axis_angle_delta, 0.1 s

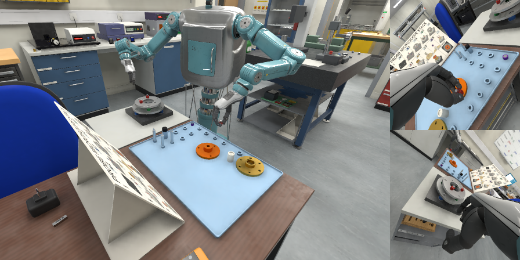R 461 -260 115, 0 1 -100, 53 85 0, 30, tips 16 16 107, 16 78 108, 6 44 74. L 520 367 106, 0 0 -100, -88 47 0, 8, tips 15 -35 124, 24 -59 125, 7 -57 125. Base. Camera 1172 682 514, -70 -48 -53, -58 81 3

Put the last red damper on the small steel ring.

right position: 0.0 0.0 -0.1; gripper: 3.0; thumb: 0.0 0.0 0.0; index: 0.0 0.0 0.0; middle: 0.0 0.0 0.0
left position: -0.1 -2.9 1.8; rotation: 0.00 0.00 -1.00 1.5; gripper: 0.0; thumb: 0.1 -1.0 -0.3; index: -0.1 0.4 -0.1; middle: 0.0 0.5 -0.2
